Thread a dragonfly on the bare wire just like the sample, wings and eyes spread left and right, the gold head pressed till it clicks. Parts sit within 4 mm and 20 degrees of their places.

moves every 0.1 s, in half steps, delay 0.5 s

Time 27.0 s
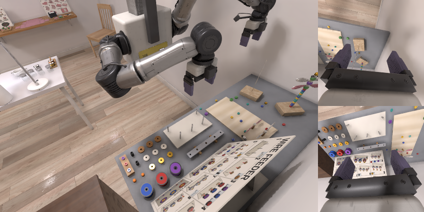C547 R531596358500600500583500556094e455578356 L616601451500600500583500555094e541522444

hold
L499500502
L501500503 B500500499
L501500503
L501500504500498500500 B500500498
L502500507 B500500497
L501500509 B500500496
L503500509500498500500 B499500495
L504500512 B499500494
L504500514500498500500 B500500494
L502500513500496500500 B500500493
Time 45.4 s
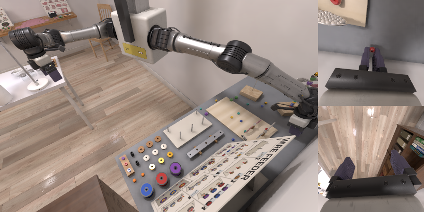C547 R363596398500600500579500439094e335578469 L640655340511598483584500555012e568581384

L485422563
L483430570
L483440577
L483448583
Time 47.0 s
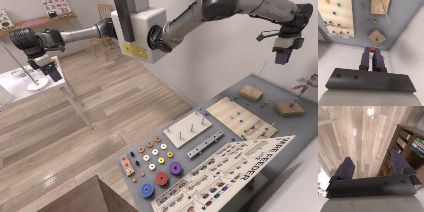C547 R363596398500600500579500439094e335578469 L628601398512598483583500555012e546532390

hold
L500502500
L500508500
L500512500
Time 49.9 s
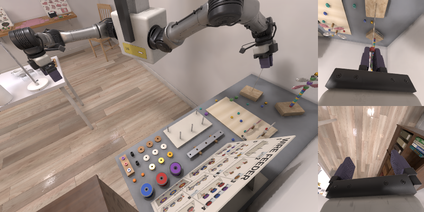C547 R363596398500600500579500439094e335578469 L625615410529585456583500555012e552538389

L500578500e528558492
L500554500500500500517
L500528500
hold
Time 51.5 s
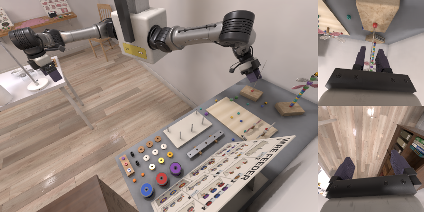C547 R363596398500600500579500439094e335578469 L622637414541568439583500555029e565558388

L444512448525504525500
L444514441525504525500
L444516433528504524500
L447518425528502522500
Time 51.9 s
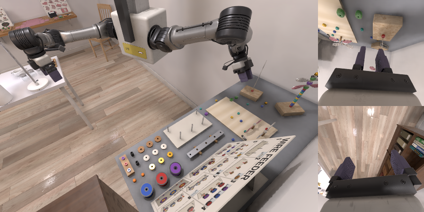C547 R363596398500600500579500439094e335578469 L610638414529578445585505552029e561554386

L451520418527500520500
L457522414528500516500
L469524410528498509500
L482526408526498504500
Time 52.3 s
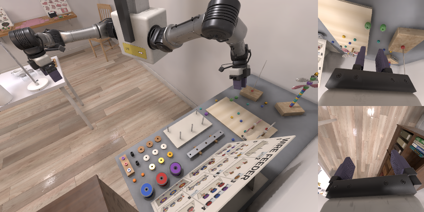C547 R363596398500600500579500439094e335578469 L597641401511591461585512551029e547545381

L504530411523498501500
L522530421520498498500
L533522446514498496500
L534512469506500496500
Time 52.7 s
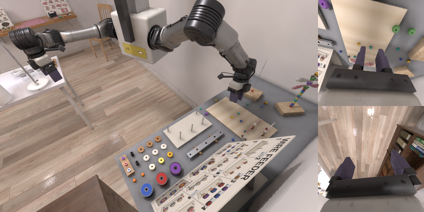C547 R363596398500600500579500439094e335578469 L587646383498598482584512553029e532544374

L521506488
L507502498
hold
hold
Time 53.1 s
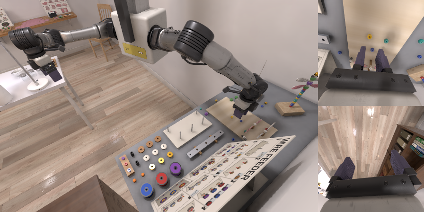C547 R363596398500600500579500439094e335578469 L589652365498600499583502555029e524556367

L503514499
L503528499
L500530500
L499526502
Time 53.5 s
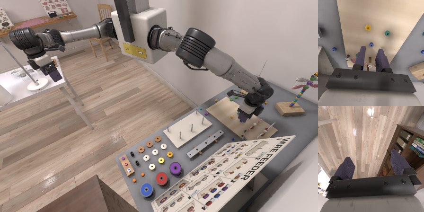C547 R363596398500600500579500439094e335578469 L592653362500600500583500555029e526560365

L500524500
L500520500
hold
L500502500
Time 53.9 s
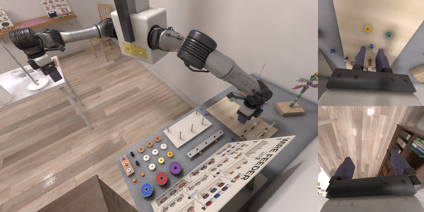C547 R363596398500600500579500439094e335578469 L593658362500600500583500555029e527563365

L500500500499500497480
hold
L500500500500500500500
hold
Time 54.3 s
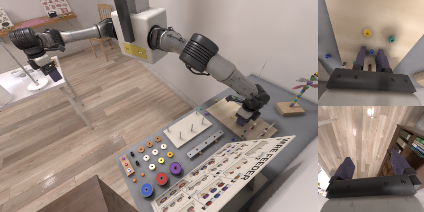C547 R363596398500600500579500439094e335578469 L592662362500600500583500555029e529565365

hold
hold
hold
hold
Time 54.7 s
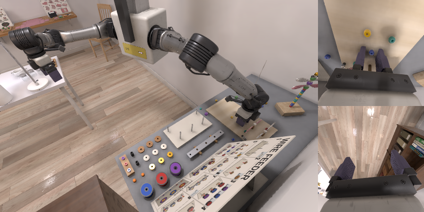C547 R363596398500600500579500439094e335578469 L592662362501600500583500555026e529565365

L500482500
L501460503
L507434511
L516416522
L524412535e495452515
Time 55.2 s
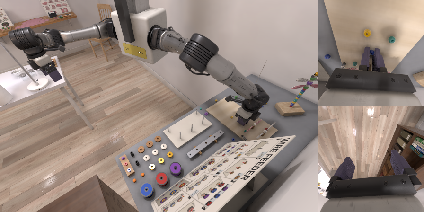C547 R363596398500600500579500439094e335578469 L592662362500600500583500555012e529565365

L529412546
L534416551
L536420556
L539424559
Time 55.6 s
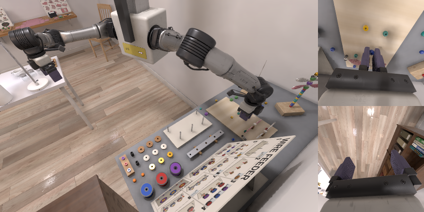C547 R362596398500600500579500439094e335578469 L594649365500600500583500555012e525558366

L542426563
L544430565
L545434568e536476525
L546438570e541478528
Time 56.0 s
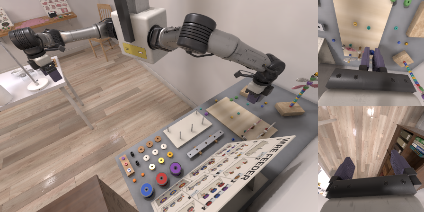C547 R363596398500600500579500439094e335578469 L601630375500600500583500555012e527549370

L547442573
L549450575
L546462570
L536482556
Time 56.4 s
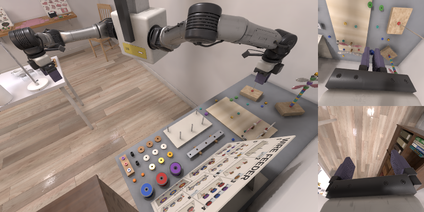C547 R363596398500600500579500439094e335578469 L609616388500600500583500555012e532546373

L525498538
L513504519
hold
hold
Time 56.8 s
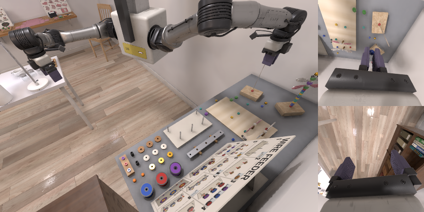C547 R363596398500600500579500439094e335578469 L620604404500600500583500555012e542542380

hold
L500502500
L501506498
L499510497
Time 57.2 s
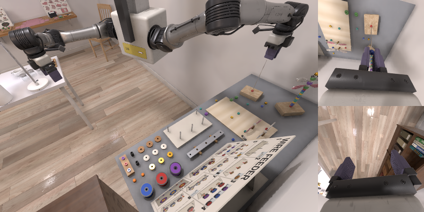C547 R363596398500600500579500439094e335578469 L625603411500600500583500555012e549543383

L498510499
L500510500
L503512499
L501510498
L500510500
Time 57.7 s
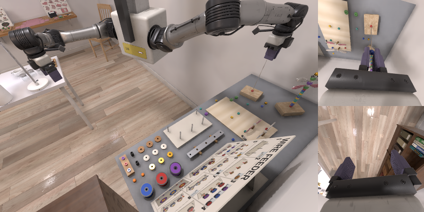C547 R363596398500600500579500439094e335578469 L625604411500600500583500555012e549543383

L500510500
L500512500
L500510500
L500508500
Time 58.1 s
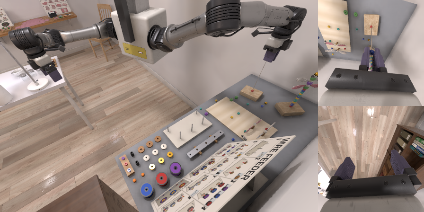C547 R363596398500600500579500439094e335578469 L625606411500600500583500555012e549544383

hold
hold
hold
L500504500495500496500
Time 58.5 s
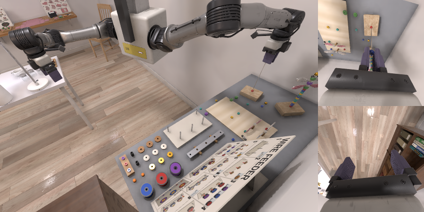C547 R363596398500600500579500439094e335578469 L625609411500600500583500555012e550545383

L500510500488500492500
L501516498479500487500
L501518498474500483500e499468521
L501520498471500480500
L501522498469500479500
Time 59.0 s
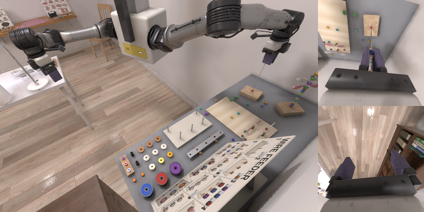C547 R363596398500600500579500439094e335578469 L625609411500600500583500555012e550545383

L498524499468500481500e511486518
L498522499470500482500e515506507
L500524500471500480500e519518500
L500524500469500479500e523524499
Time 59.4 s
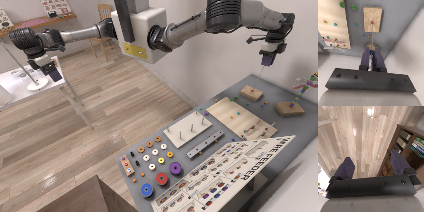C547 R363596398500600500579500439094e335578469 L625612411510599486583500555012e550541385

L500524500468500481500e526530498
L498530499470500482500e529542495
L500550500480500485500e530560485
L500572500e535562490
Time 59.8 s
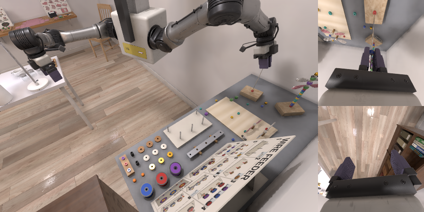C547 R363596398500600500579500439094e335578469 L625617411524590464583500555012e552537389

L500568500496500499500
L500550500498500499510
L500526500
L498508499
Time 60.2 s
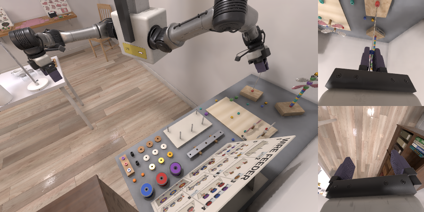C547 R363596398500600500579500439094e335578469 L625622411537575445583500555012e557544389

hold
hold
hold
L500496500
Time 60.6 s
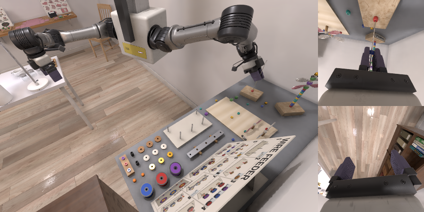C547 R363596398500600500579500439094e335578469 L625637411539571442583500555012e564555388

L502480501
L502460501
L500436500
L498418499
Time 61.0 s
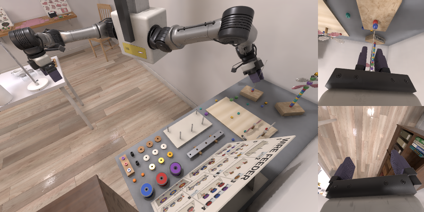C547 R363596398500600500579500439094e335578469 L624637411539571442583500555022e564555388

L501408498
L501406498500500500503
L501406498
L496414492501500503500
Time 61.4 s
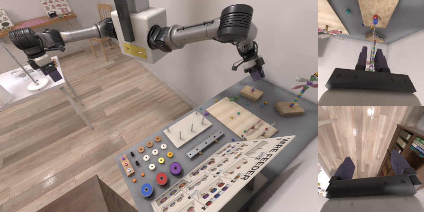C547 R363596398500600500579500439094e335578469 L625631411539571442583500556022e560551387

L484450461506496506500
L469492429514492509496
L466532417517490512500
L473560423518490515500
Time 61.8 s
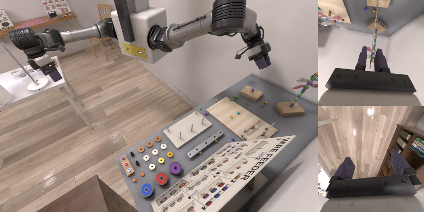C547 R363596398500600500579500439094e335578469 L625613411539571442583499556022e554544386

L485580436520490515506
L498588449520488515500
L506596462520488517500
L514598471520488517500
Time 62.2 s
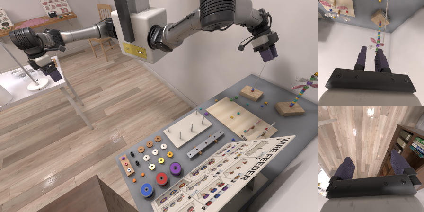C547 R363596398500600500579500439094e335578469 L621601402538576447581500558025e541539382

L525600483518488516500
L534598492517490518500
L542592501517490518500
L546580509516490516500
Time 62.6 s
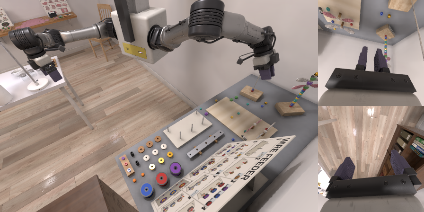C547 R363596398500600500579500439094e335578469 L618618388533587462576499565021e534545374

L539560511509492509500
L531538508504496506500
L517518506
hold
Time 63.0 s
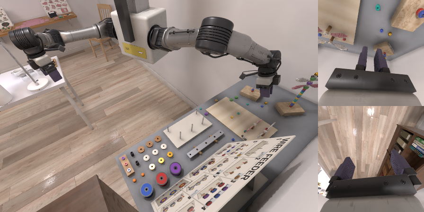C547 R362596398500600500579500439094e335578469 L623640383523595478570500571021e543557373

hold
hold
hold
L501514498
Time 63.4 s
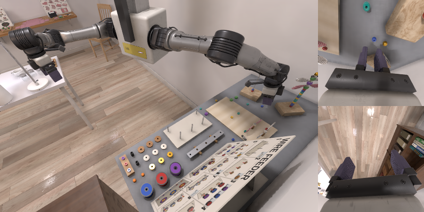C547 R363596398500600500579500439094e335578469 L631654385515598487566500575021e555568376

L499528497
L499530502
L499528502
L500522500
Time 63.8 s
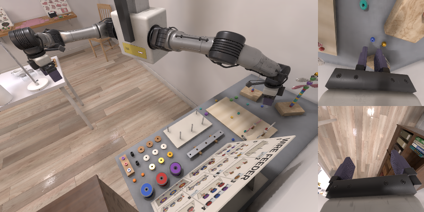C547 R362596398500600500579500439094e335578469 L632655385515598487566500575021e556569376

L500518500
L500512500
hold
hold
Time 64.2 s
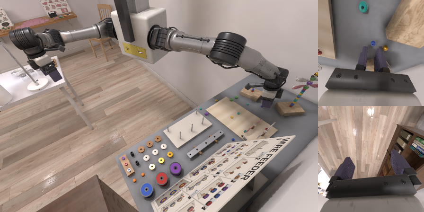C547 R362596398500600500579500439094e335578469 L632659385515598487566500575021e557570377

L500498500500500500488
hold
hold
hold
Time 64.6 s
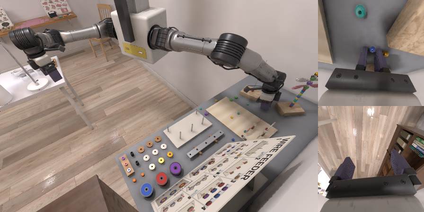C547 R363596398500600500579500439094e335578469 L632663385515598487566500575021e559572378

hold
hold
hold
hold
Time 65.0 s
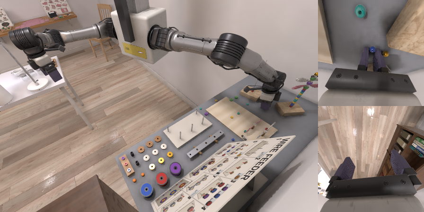C547 R363596398500600500579500439094e335578469 L632663385515598487566500575012e559572378

L500480500
L500458500
L499430504500504500500
L497408509500508500500
L497398514500510500500
L496396518500512500500
L495396522500512500500
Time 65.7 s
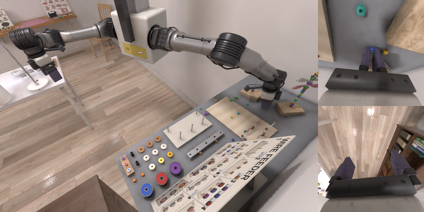C547 R363596398500600500579500439094e335578469 L632660385515598487566500575012e558571377

L494396523500512500500
L493396527500512500500
L494396532500512500500
L492400535500512500500
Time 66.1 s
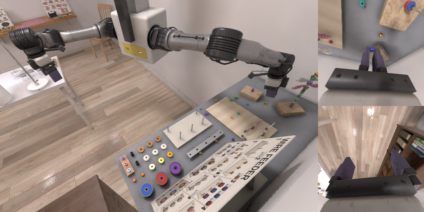C547 R363596398500600500579500439094e335578469 L631640388515598486571500571012e552564375

L490406543502510501500
L485430556502510501500
L485458565500510500500
L488498549499508502500
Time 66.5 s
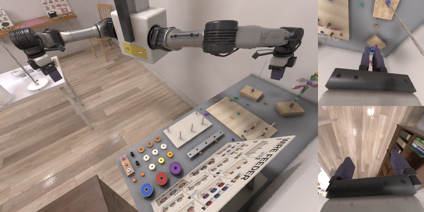C547 R363596398500600500579500439094e335578469 L630616393514598484577500564012e547557375

L494526525
L497526509
hold
hold
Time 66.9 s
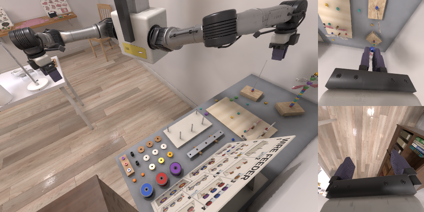C547 R363596398500600500579500439094e335578469 L627598406512598483582499557012e547550378

hold
L502502501
L503506499
L501508498
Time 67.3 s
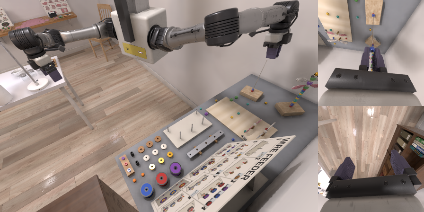C547 R362596398500600500579500439094e335578469 L626602409511598483583500555012e549551378

L500508500
L500508500
L500510500
L500510500
L500510500
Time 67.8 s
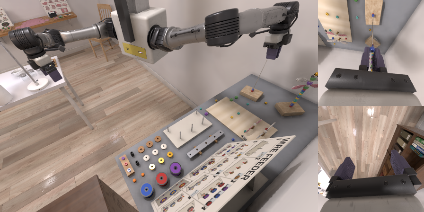C547 R363596398500600500579500439094e335578469 L626602409511598483583500555012e549551378

L500510500
L500510500
L500512500
L500510500
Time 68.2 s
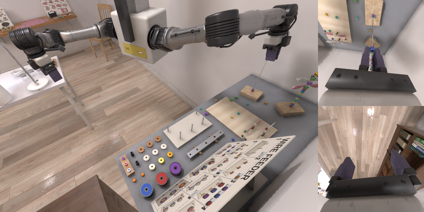C547 R363596398500600500579500439094e335578469 L626604409511598483583500555012e549552378

L500506500
hold
hold
L500506500495500496500
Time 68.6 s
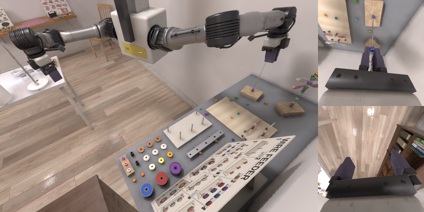C547 R363596398500600500579500439094e335578469 L626607409511598483583500555012e549552378

L500510500490500492500
L500516500481500487500
L502520501476500484500
L500524500472500482500
